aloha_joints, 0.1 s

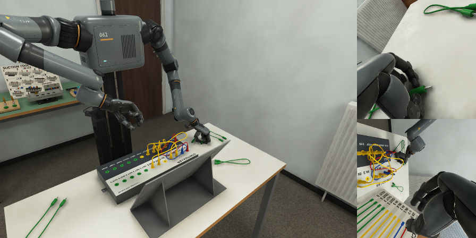R joints 80 83 -111 142 165 13 -152, 384 -82 319, 70 25 -67, -33 94 0, 25, tips 17 26 124, 25 67 125, 6 67 125, -13 40 67. L joints -19 42 -37 82 -27 -42 111, 333 402 -2, 0 0 -100, -72 -69 0, 1, tips 17 -33 107, 25 -56 108, 6 -44 67, -13 -41 59. Torso joints 901. Base. Camera 1104 -448 763, -68 57 -46, 63 77 2
[-0.332, 0.738, -0.653, 1.432, -0.469, -0.739, 1.932, 0.01, 0.017, -0.033, 0.107, 0.025, -0.056, 0.108, 0.006, -0.044, 0.067, -0.013, -0.041, 0.059, 1.390, 1.452, -1.930, 2.487, 2.874, 0.220, -2.653, 0.26, 0.017, 0.026, 0.124, 0.025, 0.067, 0.125, 0.006, 0.067, 0.125, -0.013, 0.040, 0.067, 0.901, 0.000, 0.000, 0.000]

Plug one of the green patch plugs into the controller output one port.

[-0.336, 0.742, -0.652, 1.440, -0.466, -0.743, 1.930, 0.00, 0.017, -0.035, 0.106, 0.025, -0.053, 0.107, 0.006, -0.044, 0.066, -0.013, -0.041, 0.059, 1.390, 1.452, -1.930, 2.487, 2.874, 0.220, -2.654, 0.26, 0.016, 0.026, 0.124, 0.026, 0.068, 0.125, 0.006, 0.067, 0.125, -0.013, 0.040, 0.067, 0.901, 0.000, 0.000, 0.000]
